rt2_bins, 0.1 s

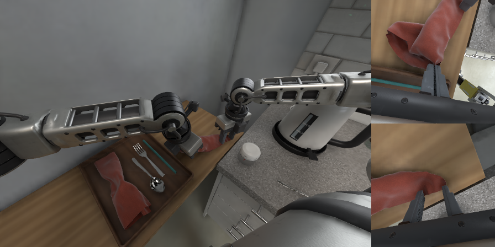R 369 -306 22, 0 0 -100, 9 -100 0, 35. L 346 -132 66, 12 -26 -96, -92 -40 0, 2. Base. Head -22 45. Camera 115 -30 442, 66 -27 -71, -37 -93 0

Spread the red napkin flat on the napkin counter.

0 128 128 128 128 128 128 183 128 128 128 128 128 128 255 128 128 128 128 128
